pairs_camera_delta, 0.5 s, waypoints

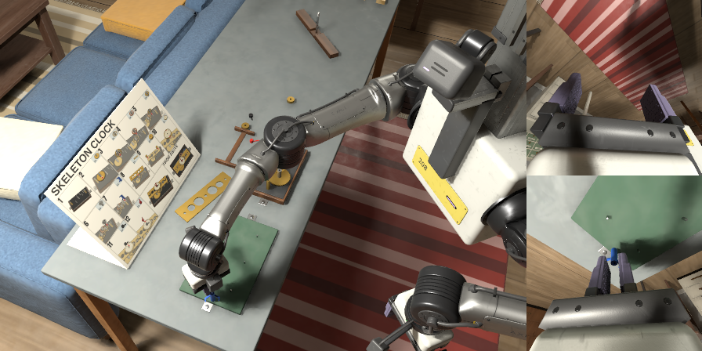R -130 261 1142, 0 60 80, 83 -45 34, 16. L 266 290 861, 0 61 80, -36 -74 56, 94. Base. Camera 1946, 0 -60 -80

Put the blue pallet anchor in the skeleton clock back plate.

R: position x=-2 y=+15 z=+18 rotation rx=+0.0 ry=-0.6 rz=+0.4 grip=+11 | L: position x=+0 y=+0 z=+0 rotation rx=+0.0 ry=+0.0 rz=+0.0 | base forward=+0 left=+0 turn_left=+0.0
